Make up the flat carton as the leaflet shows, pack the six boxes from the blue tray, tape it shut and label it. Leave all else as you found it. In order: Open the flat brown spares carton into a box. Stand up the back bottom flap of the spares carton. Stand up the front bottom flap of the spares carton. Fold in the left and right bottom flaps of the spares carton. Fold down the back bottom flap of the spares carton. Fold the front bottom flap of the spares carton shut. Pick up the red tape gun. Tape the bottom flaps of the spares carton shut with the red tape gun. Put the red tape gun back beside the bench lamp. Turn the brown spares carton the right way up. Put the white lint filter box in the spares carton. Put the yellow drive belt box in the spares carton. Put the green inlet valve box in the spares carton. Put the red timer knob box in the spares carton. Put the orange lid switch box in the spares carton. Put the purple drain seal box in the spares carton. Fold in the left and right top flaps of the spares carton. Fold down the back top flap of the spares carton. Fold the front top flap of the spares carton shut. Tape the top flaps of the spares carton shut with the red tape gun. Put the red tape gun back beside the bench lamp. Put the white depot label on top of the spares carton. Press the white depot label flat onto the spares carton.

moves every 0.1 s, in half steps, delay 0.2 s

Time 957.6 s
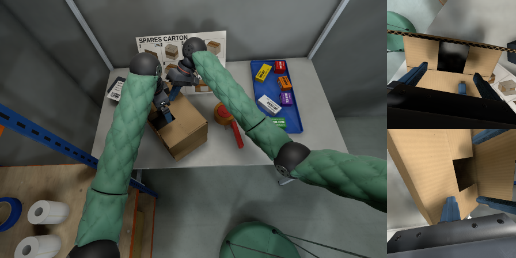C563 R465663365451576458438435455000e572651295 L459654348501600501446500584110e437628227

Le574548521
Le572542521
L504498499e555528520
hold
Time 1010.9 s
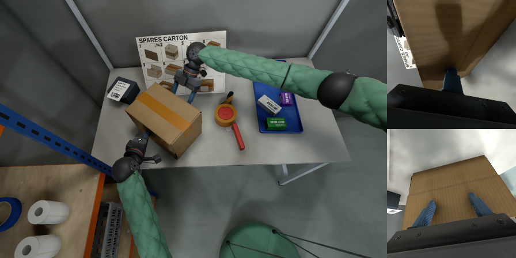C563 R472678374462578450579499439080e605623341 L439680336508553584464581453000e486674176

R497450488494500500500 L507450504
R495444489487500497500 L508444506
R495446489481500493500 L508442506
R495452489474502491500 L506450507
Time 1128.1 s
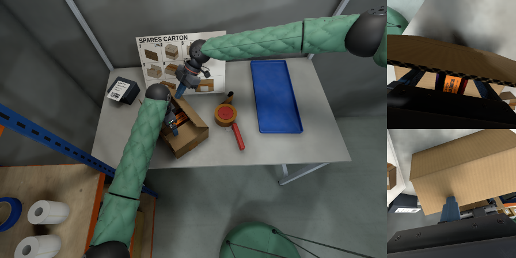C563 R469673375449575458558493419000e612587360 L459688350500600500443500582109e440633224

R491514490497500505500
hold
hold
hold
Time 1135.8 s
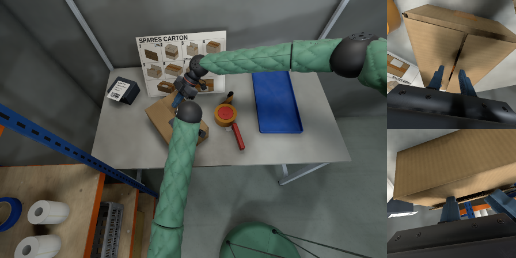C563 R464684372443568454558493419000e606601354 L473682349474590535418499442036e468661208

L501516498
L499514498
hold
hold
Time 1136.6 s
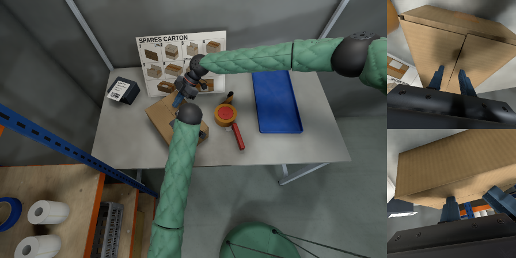C563 R465684373444570455559495419000e607600354 L473685349475590535418499442035e468661208

R560464506526482489537
R562478497528482488500
R562488493528482490500e526452518
R562490493528482490500
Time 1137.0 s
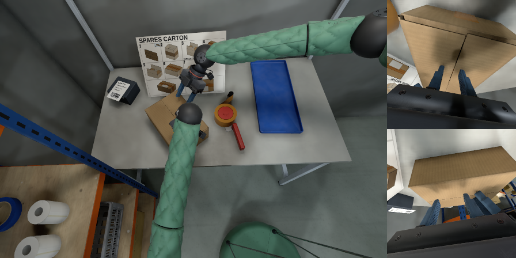C563 R476677375454580463567504426056e615588360 L473685349475590535418499442035e468661208

R562490493528482488500
R562488491530482488500
R559486490528482488500
R559488490528482488500e517458508
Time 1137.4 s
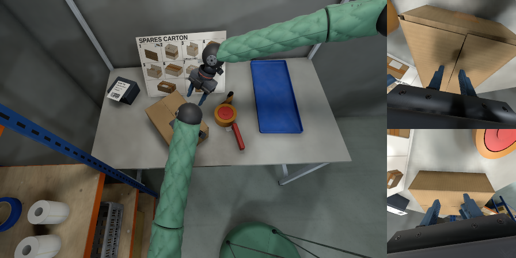C563 R491675374466591478578515439056e626574365 L473685349475590535418499442035e468661208

R557494488528482488500
R556496484530482488500
R553504475528482488500
R552508469528482488500e503478503
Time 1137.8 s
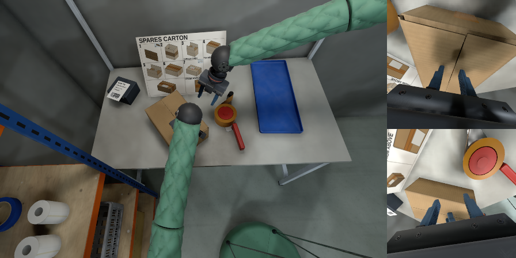C563 R504674372475597495587520454056e632564367 L473685349475590535418499442035e468660208

R548512464528482488500
R545512460528482488500
R545512460528484488500
R545512460528484490500
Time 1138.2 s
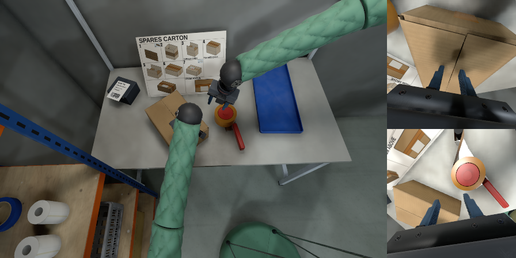C563 R514676366482598510593521469056e634560367 L473685349475590535418499442035e468661208

R545512460528482490500e492498500
R547512460528482488500
R545512460528482488500
R545516460530482488500
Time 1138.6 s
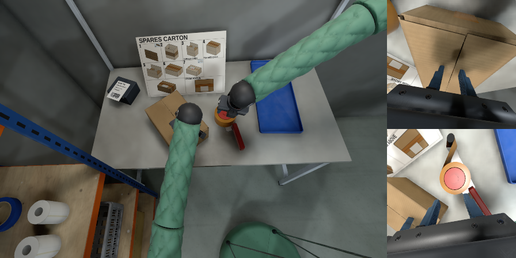C563 R524678358486595529597519485056e635558367 L473685349475590535418499442035e468660208

R540522464530482489500e489536497
R534528466528484490500e494556493
R525534470528484488500e485558492
R518534474528484488500e478560489
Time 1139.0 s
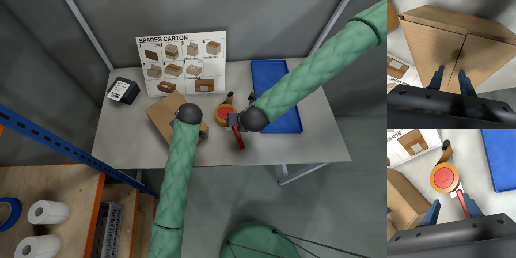C563 R533683350488587547599512502056e634562367 L473685349475590535418499442035e468661208

R514534477524484491500e490566486
R511532478523486492500e500570485
R506520486517490495500e503552487
R506514490512494497500e504536491
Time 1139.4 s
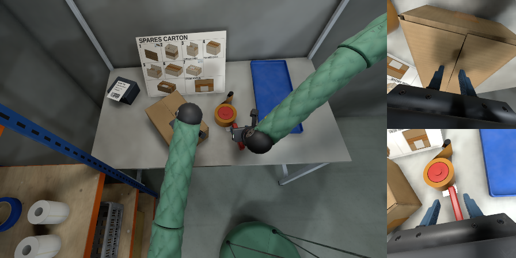C563 R537690345488578562599503515056e633575365 L473685349475590535418499442035e468661208

hold
hold
hold
hold
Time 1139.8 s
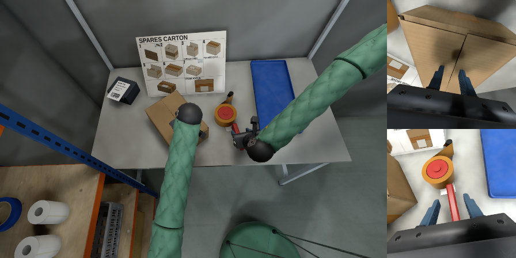C563 R538693344487574566598500519056e634583362 L473685349475590535418499442035e468661208

hold
Re518526491
Re539546483
R501500498e544552479 L501514498
Re540550479
Re539552477
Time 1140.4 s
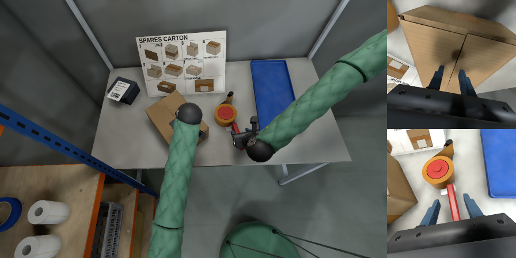C563 R538693344488574566598499519056e638588361 L473685349475590535418499442035e468661208

Re539552475
Re536550471
Re533548470
Re531548470
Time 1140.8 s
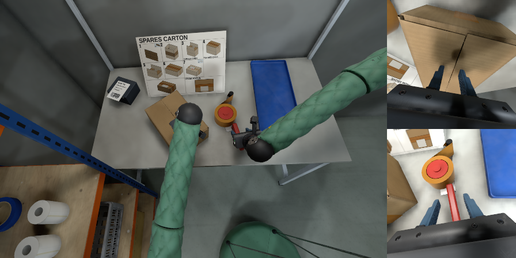C563 R538693344488574566598499519056e650601354 L473685349475590535418499442035e468661208

Re529550469
Re526548468
Re526546466
Re525546464
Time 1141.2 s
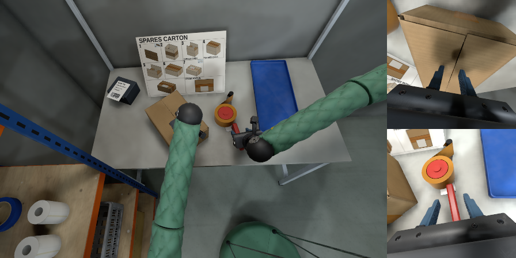C563 R538693344488574566598499519056e655609349 L473685349474590535418499442035e468661208

Re521546465
Re521546463
Re518546462
Re516544462
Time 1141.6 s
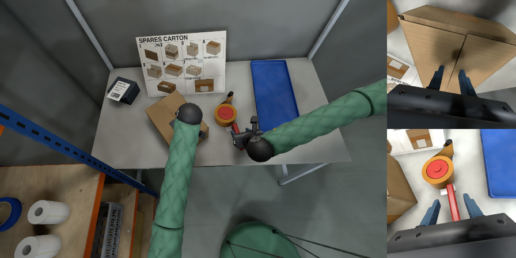C563 R538693344488574566598499519056e663621339 L473685349474590535418499442035e468661208

Re516546460
Re515546456
Re512544455
Re510544454
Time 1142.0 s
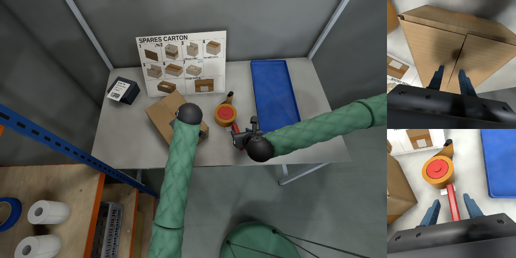C563 R538693344487574566598500519056e666628333 L473685349474590535418499442035e468661208

Re508544454
Re507546452
Re505544451
Re504544447
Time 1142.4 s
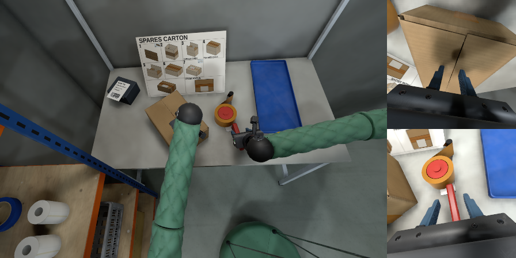C563 R538693344487574566598500519056e669638323 L473685349474590535418499442035e468661208

Re501540450
hold
hold
hold
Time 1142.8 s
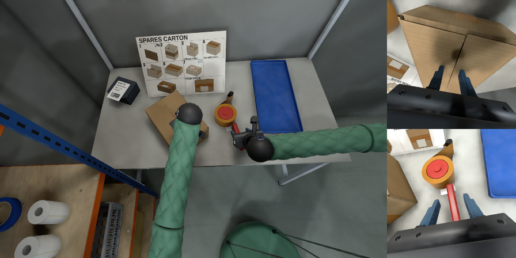C563 R538693344487574566598500519056e671648311 L473685349474590535418499442035e468661208

hold
R500500500
R496516509
R493534521
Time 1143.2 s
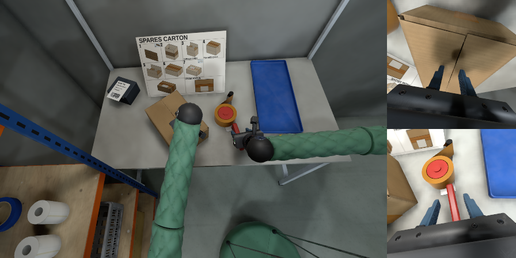C563 R538693344487574566598500519056e671648311 L473685349475590535418499442035e468661208

R492542525
R493544527
R493544527
R494538524e486510494
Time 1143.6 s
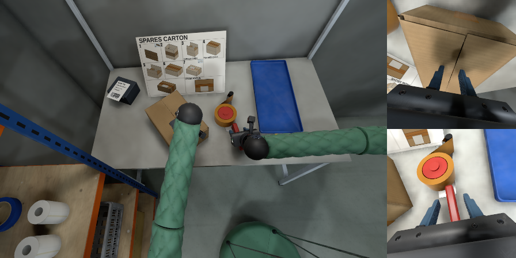C563 R537701349488574566598499519056e670648311 L473685349475590535418499442035e468661208

R497524513
hold
hold
hold
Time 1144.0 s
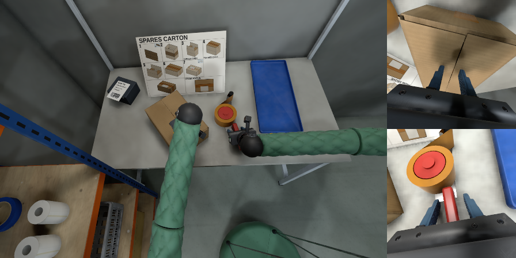C563 R536709353487574566598500519056e668650309 L473685349475590535418499442035e468661208

R499496498500500500460
R499498498500500500460
R499498498500500500460
R499498498500500500460
hold
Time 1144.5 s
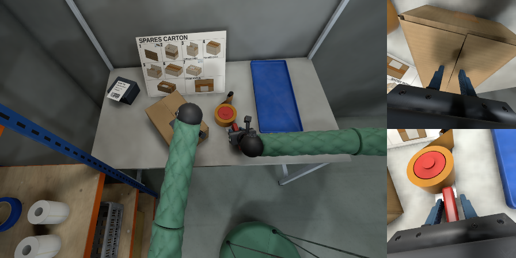C563 R536709353487574566598500519031e668650310 L473685349474590535418499442035e468661208

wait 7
R498496499
hold
hold
hold
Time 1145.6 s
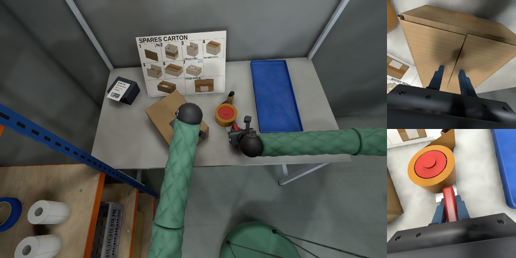C563 R536709353488574566598500519022e668650310 L473685349474590535418499442035e468661208

R498480499
R498460499
R496436499498500507500
R495420497495498512500
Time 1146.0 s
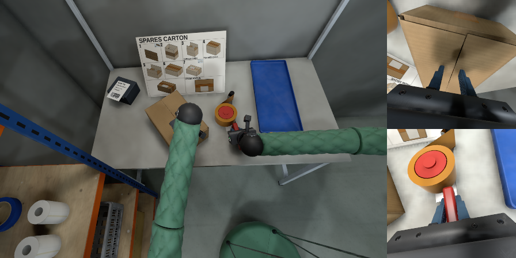C563 R535705353488575565598499519022e668649311 L473685349475590535418499442035e468661208

R493418498488498518500
R491426498482498524500
R490430501480498526500
R486430502481498528500
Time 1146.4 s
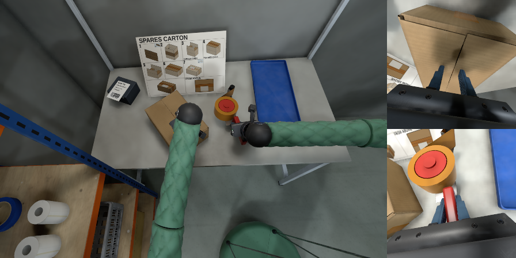C563 R534691353479578558597511520022e671645313 L473685349475590535418499442035e468661208

R484430502480500526500
R483432505478502525500
R481434507477504523500
R482434509475504523500
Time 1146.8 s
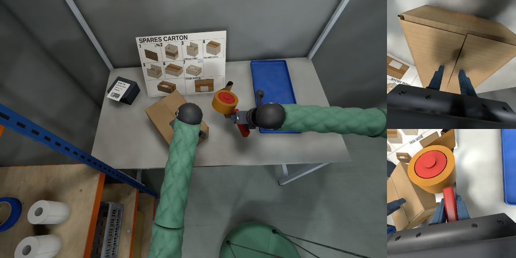C563 R531677353464582544593532517022e677640317 L473685349474590535418499442035e468661208

R479436508475504522500e494494508
R478436510477506521500
R478436510477506521500
R480436512477504521500
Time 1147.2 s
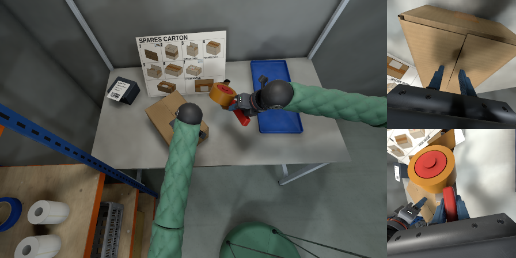C563 R527664356452583528587549506022e678637319 L473685349475590535418499442035e468661208

R481436514475504523500
R479434514475506523500
R475438513475506522500
R466442514476504519500
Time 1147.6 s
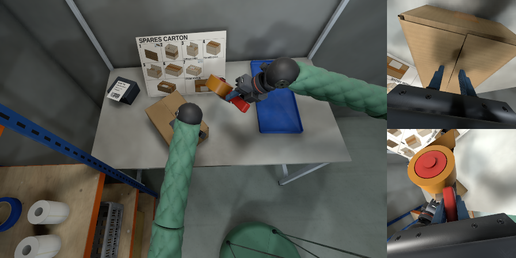C563 R522649359438578511577563489022e676635322 L473685349475590535418499442035e468660208

R454444521475508513500
R444448528471512506500e419514523
R432452532470514504500
R428458533472512506500
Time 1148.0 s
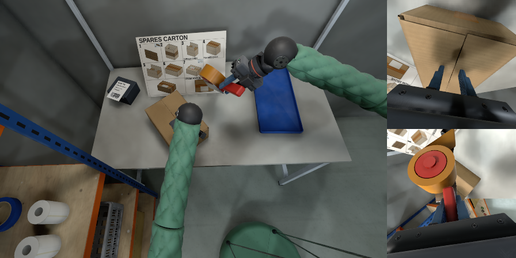C563 R513639364432573499571565471022e665636326 L473685349474590535418499442035e468661208

R432458532474512505500
R434458531472514504500
R435460529472512504500
R433460527472512504500
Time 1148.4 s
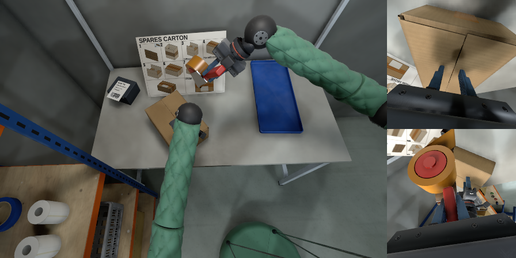C563 R500632370430571489566558453022e650637330 L473685349475590535418499442035e468661208

R429464528471512502500
R427470529471512502500
R423480528477510498500
R421492528481508493500
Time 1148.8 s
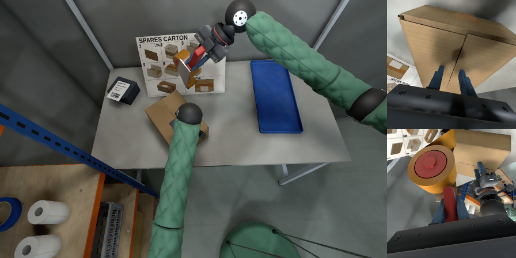C563 R485625377429567479561545434022e632635334 L473685349475590535418499442035e468661208

R416502528483506490500
R414508528483504490500
R416508528485504490500
R420506527485504490500
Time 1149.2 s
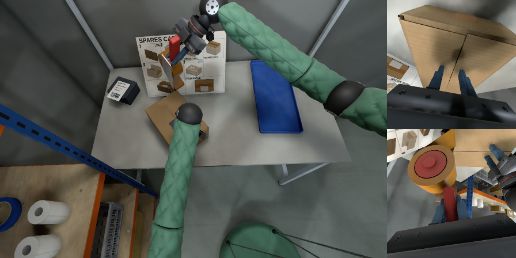C563 R465626384432567470560527425022e606627338 L473685349475590535418499442035e468661208

R420506527483504490500
R422504526485506492500
R429502522487506491500
R445500518490504493500
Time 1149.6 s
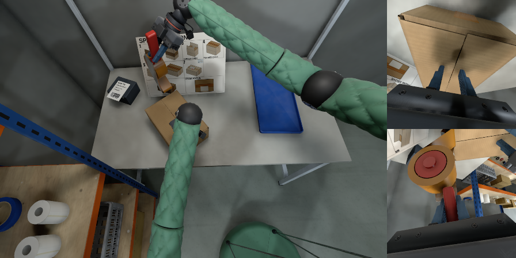C563 R449628390436568463560513421022e590619339 L473685349475590535418499442035e468661208

R460498513493502496500
R474498509495502497500
R491496505498502499500
hold
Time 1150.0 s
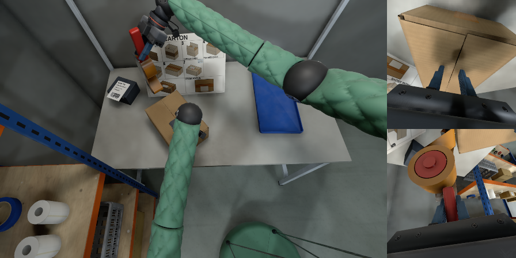C563 R437629393439568459558504419022e573608338 L473685349475590535418500442035e468661208

R504494499
hold
R502496499500500500500
hold
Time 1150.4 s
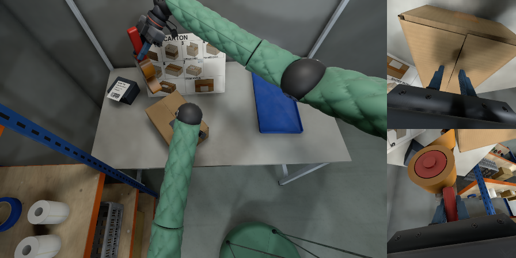C563 R436629393439568459558503418022e570606338 L473685349475590535418500442035e468661208

R503506497
R505528495500500500500
R505552495498500501500
R503564497498500499500
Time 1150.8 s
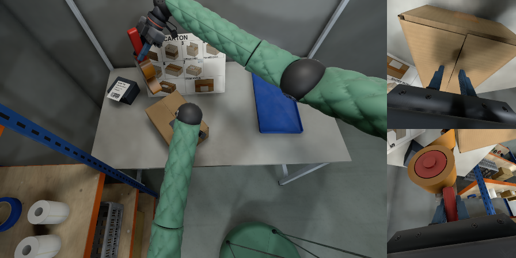C563 R436631393439568459558502418022e570606338 L473685349475590535418500442035e468661208

R502570499498500499500
R500564500
R501554498499500498500
R503538497
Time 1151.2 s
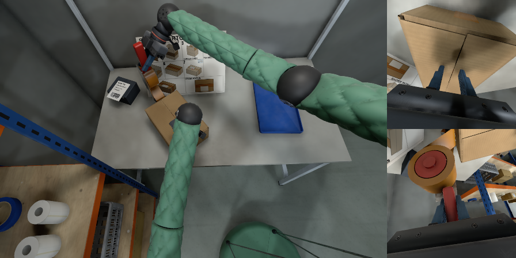C563 R436646393440567457558500419022e568609335 L473685349475590535418500442035e468661208

R507522494
R511506489500500500500
R511496487
R512494490
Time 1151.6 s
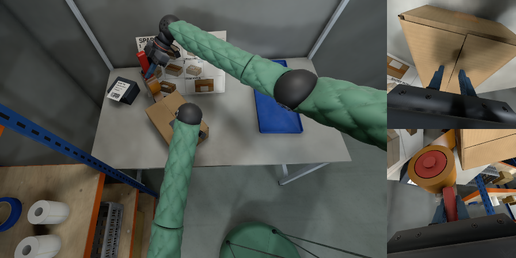C563 R436654393441568457558499419022e566610333 L473685349475590535418500442035e468661208

R510492491498500501500
R509494489
R509494489
R508496492
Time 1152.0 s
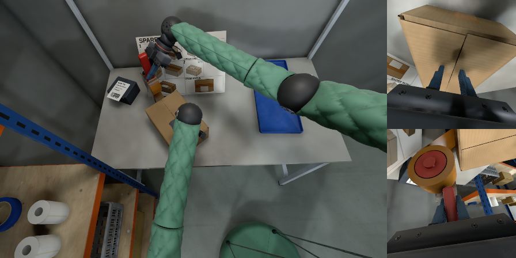C563 R438654391439567458558501419022e570614333 L473685349475590535418500442035e468661208

hold
hold
R505488495
R503480495
R503470497
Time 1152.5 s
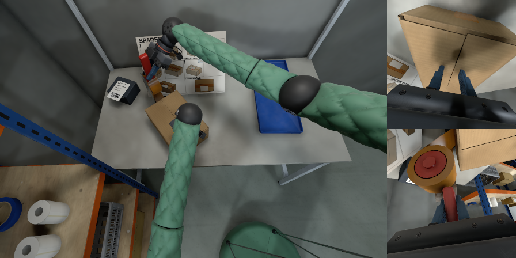C563 R438654390439567458558502419022e572616332 L473685349475590535418500442035e468661208

R503464497
R505462496
R505462495
R507466494
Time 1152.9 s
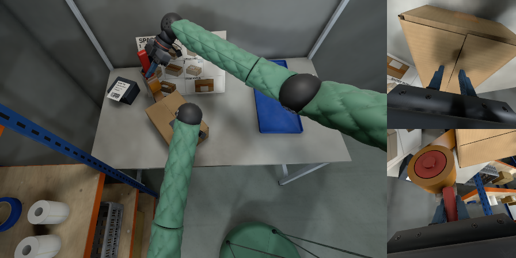C563 R438649390439567458558502419022e572615333 L473685349475590535418500442035e468661208

R507466494
R505472496
R503474495
R504476493e481472507
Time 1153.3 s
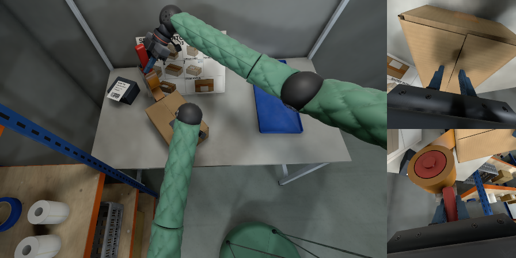C563 R438643390439567458558502419022e573614334 L473685349475590535418500442035e468661208

R507478490497502497500
R509484489
R507486490500500500500
R507490490501500502500
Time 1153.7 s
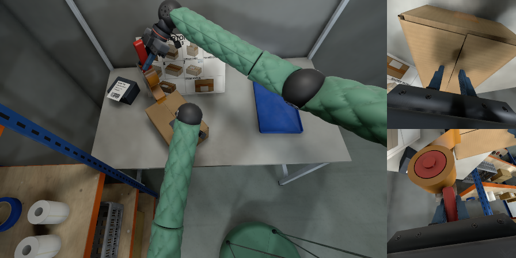C563 R439639390440568458558501418022e574613336 L473685349475590535418500442035e468661208

R506494492
R505496495501500502500
R505496495501500502500
R512498484502500501500
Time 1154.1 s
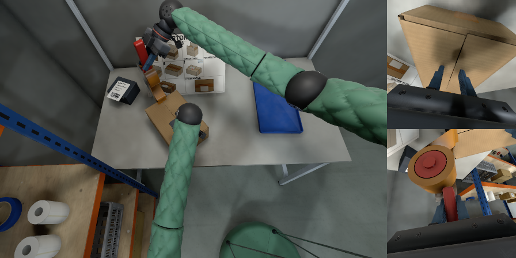C563 R440637388439568459558502418022e576615336 L473685349475590535418500442035e468661208

R519498472503500503500
R529500461502500501500
R532500458503498503500
R533502455503498503500
